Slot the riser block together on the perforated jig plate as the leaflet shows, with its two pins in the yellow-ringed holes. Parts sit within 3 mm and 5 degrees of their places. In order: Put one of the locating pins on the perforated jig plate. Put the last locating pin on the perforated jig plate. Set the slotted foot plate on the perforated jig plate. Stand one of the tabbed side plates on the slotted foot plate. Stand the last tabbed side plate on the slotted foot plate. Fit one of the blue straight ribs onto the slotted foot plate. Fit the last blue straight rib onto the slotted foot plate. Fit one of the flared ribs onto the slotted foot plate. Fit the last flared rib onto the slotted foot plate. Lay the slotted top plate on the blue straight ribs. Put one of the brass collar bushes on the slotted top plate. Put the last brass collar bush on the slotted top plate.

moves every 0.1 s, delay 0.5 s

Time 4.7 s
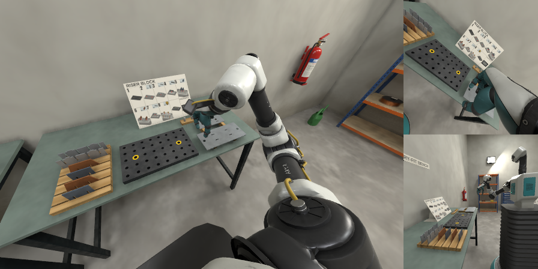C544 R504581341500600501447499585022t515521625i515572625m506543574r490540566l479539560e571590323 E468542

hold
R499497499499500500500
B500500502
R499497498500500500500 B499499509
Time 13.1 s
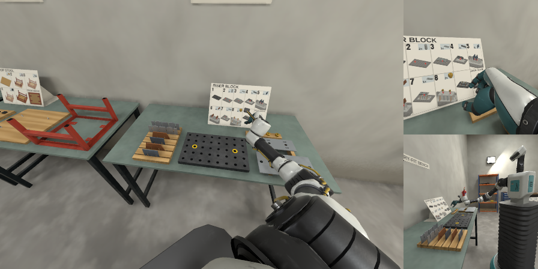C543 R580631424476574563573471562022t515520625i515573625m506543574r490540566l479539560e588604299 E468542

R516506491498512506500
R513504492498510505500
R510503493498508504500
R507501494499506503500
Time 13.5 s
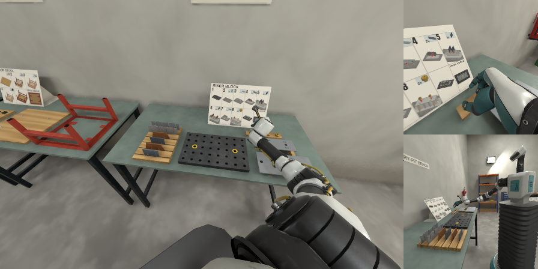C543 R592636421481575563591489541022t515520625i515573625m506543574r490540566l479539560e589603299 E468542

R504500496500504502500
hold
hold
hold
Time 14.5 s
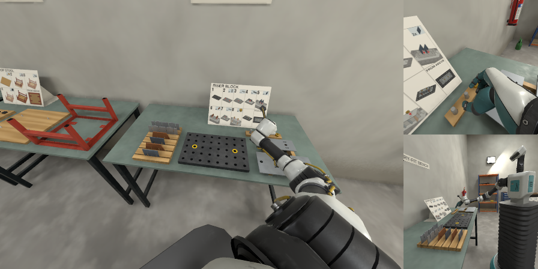C543 R601640417486575564598500521022t515520625i515573625m506543574r490540566l479539560e590602299 E468542

R509518516
R507515513
R504508508
R501502502
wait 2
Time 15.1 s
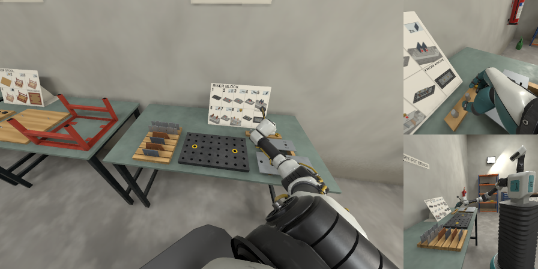C543 R603644420486575564598500521022t515520625i515573625m506543574r490540566l479539560e586604302 E468542

hold
hold
R500504498t500507500i500495500
R499511498499501499500
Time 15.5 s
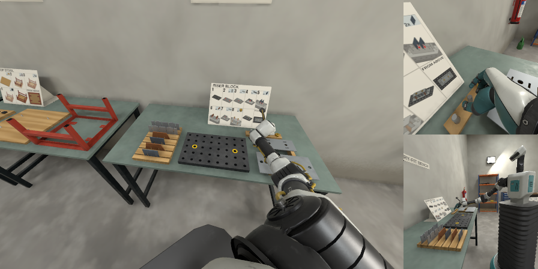C543 R604647423486575564598500522022t515520625i515573625m506543574r490540566l479539560e579606306 E468542

R499514497t500507500i500495500
R499512498t500506500i500495500
R500506498t500505500i500495500
Rt500505500i500495500
R499498498t500505500i500495500
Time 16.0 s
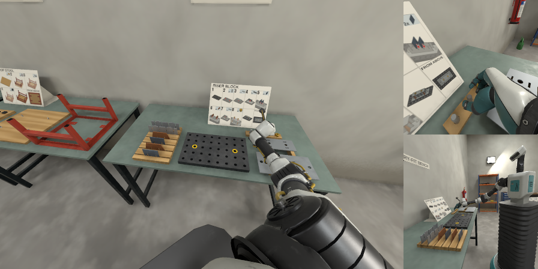C543 R605649423486575564598500521018t515524625i515570625m506543574r490540566l479539560e579606306 E468542

Rt500505500i500495500
Rt500501500i500498500
Rt501506498i501495498m500500499l500500499
Rt501510496i502491497m500500497r500500497l501500498
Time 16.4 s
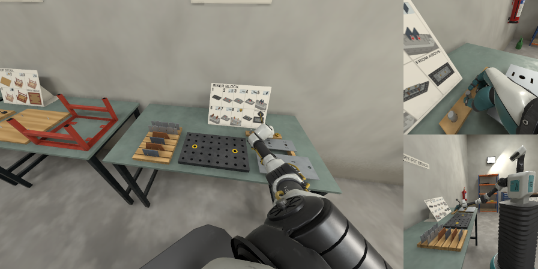C543 R605653423487576564598500521007t515531625i515564625m506543574r490540566l479539560e575607307 E468542

Rt501513495i502489496l501500497
Rt501512496m500500497r500500497
Rm500500497r500500497l501500497
Rm500500497r500500497
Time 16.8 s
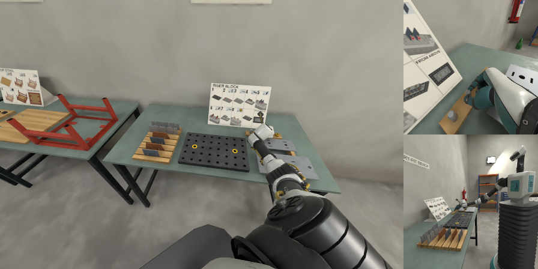C543 R605653423487576564598500521004t515533625i515562626m506543574r490540566l479539560e575607307 E468542

Rm500500497r500500497l500500498
Rm500500497r500500497l500500498
hold
Rm500500497r500501498l500501498
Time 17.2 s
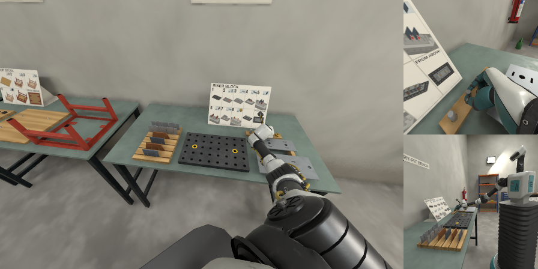C543 R605654423487576564598500521002t515535624i516561625m506543571r490540563l479539557e575608307 E468542

R500497498
hold
Rt502511497m500501498r500501499l500501499
R499497498
hold
Rr499501499l500501499
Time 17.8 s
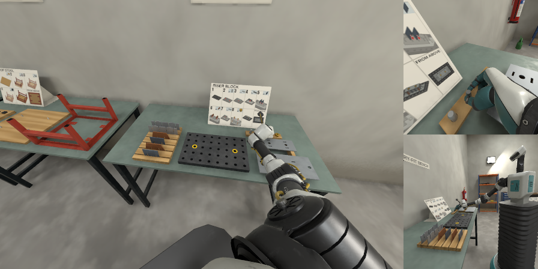C543 R604654423487576564598500521002t515535624i516561625m506544566r490540558l479539553e575608307 E468542

R500492498
R500482499
R497468498500499500500r500502499
R492456497500498500500
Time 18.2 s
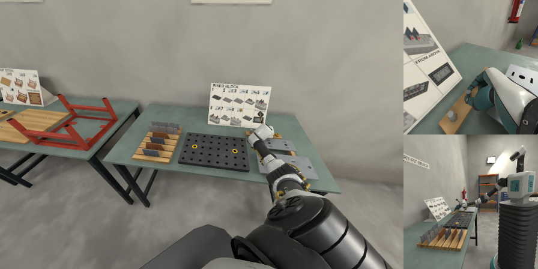C543 R605654423487576564598500521003t515535624i516561625m506544563r490541557l478541552e575608307 E468542

R478458492500495500500
R459471487500491500500
R444486483500487500500
R439494482500486500500
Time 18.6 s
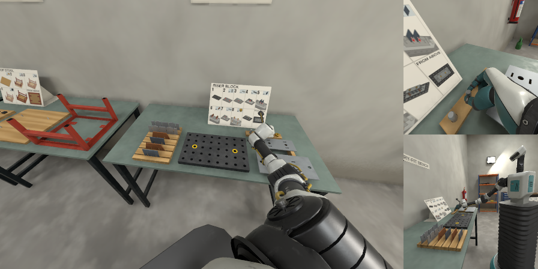C543 R605651423487576564598500520003t515535624i516561625m506545563r490542556l478542551e577607306 E468542

R437497482500485500500
R437499482499485501500
R437500482499485501500
R437499482500485500500
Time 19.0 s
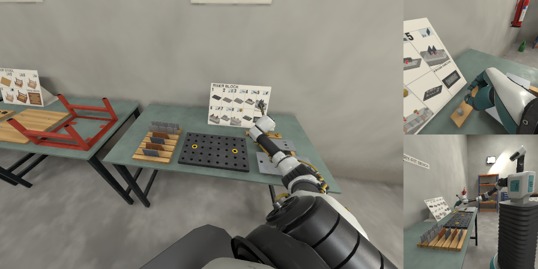C543 R596637420483576563596499527003t515535624i516561625m506545563r490543556l478542551e587603302 E468542

R438499482500486500500
R437498482500486501500
R437498483500485501500
R438498483500485500500
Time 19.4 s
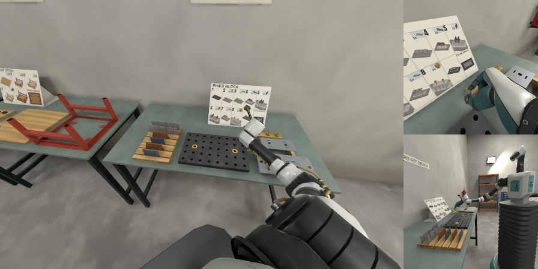C543 R572636413471576558589499545003t515535624i516561625m506545563r490543556l478542551e588607297 E468542

R439498483500486500500t503511497
R439499482500486500500
R438499482500486500500
R438498483500486500500
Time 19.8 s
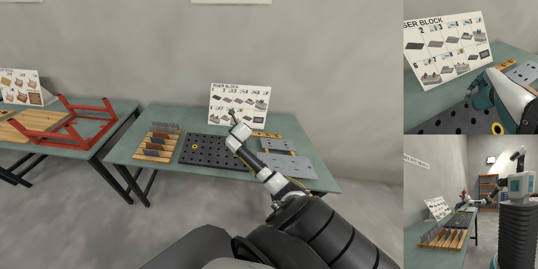C543 R546636406460576551579500561003t515535624i516561625m506545563r490543556l478542551e578617293 E468542

R442504484500486501500
R450515486500488501500
R466524489500492500500
R483526494500496500500
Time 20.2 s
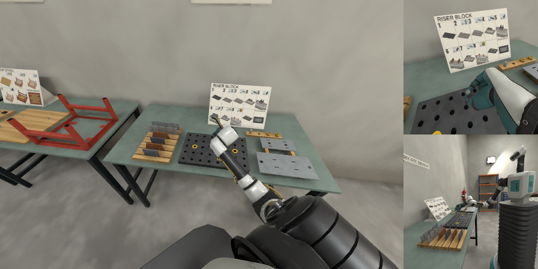C543 R521636399451576542565500576003t516535624i516561625m506545563r490543556l478542551e561626290 E468542

R496520497
R500510499
R500501499
hold
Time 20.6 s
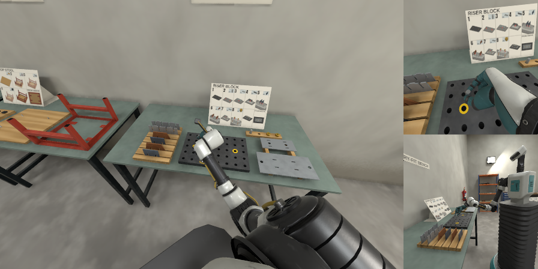C543 R498638392444576533550500586003t516535624i516561625m506545563r490543556l478542551e542632285 E468542

hold
hold
R500500499
R500503500
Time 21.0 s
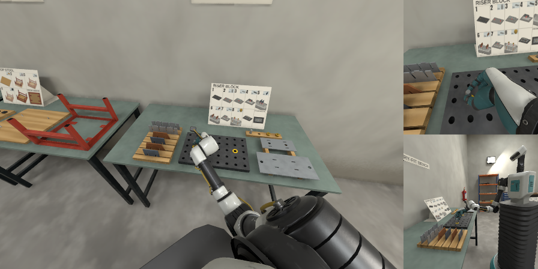C543 R494647391443576530547500588003t516535624i516561625m506545563r490543556l478542551e539633282 E468542

R501504500
R500504500
R500504499
R499504499
R500504499
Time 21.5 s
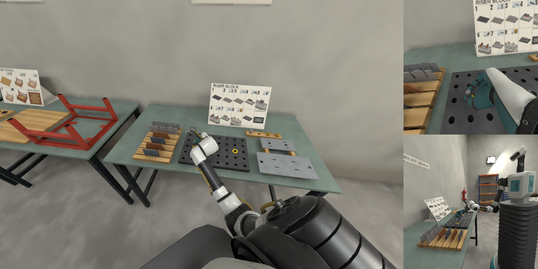C543 R494648391443576530547500588003t516535624i516561625m506545563r490543556l478542551e539633282 E468542

R500504499
R500504498
R499504498
R499503499
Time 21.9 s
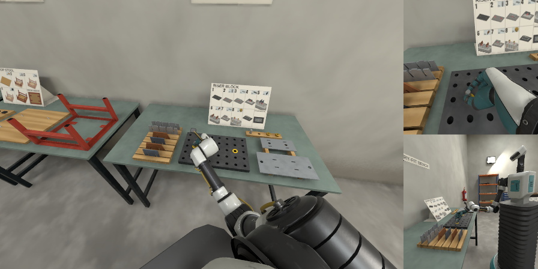C543 R494650391443576530547500588003t516535624i516561625m506545563r490543556l478542551e539633281 E468542

hold
hold
Rt501511497
Rt500505499i500495499
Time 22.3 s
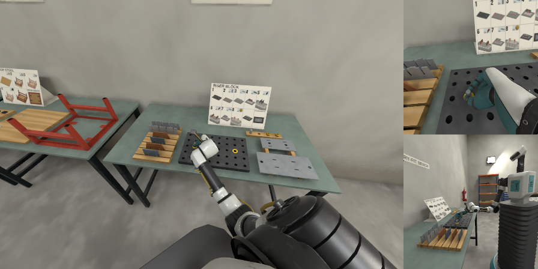C543 R494652391443576530547500588003t516535624i516561625m506545563r490543556l478542551e539633281 E468542

Rt500499500i500501500
Rt501498500i500502500
Rt501496500i500504500
Rt500487500i500512500m500500502r500498502l500499502
Ri499509500m500500504r500499504l500499503
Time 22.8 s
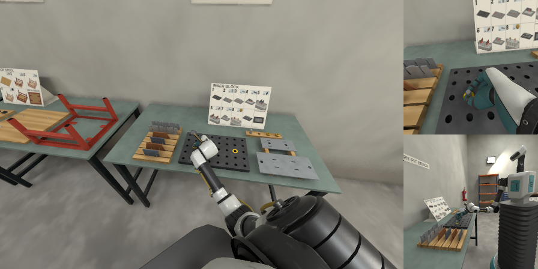C543 R494653391443576530547500588003t516535625i516561625m506545563r490543556l478542551e539633281 E468542

Rm500500506r500498507l501498506
Rt499498500m500500506l501499503
Rm500500506r500500504
Rm500499504r500500502l500500502
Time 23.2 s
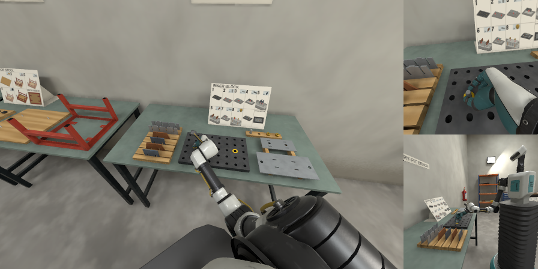C543 R494653391443576530547500588007t516532625i516564625m506545563r490543556l478542551e539633281 E468542

R500496498m500499503r500500502
R500492498m500500502
R500482499r500500502l500500502
R500471500r500499501
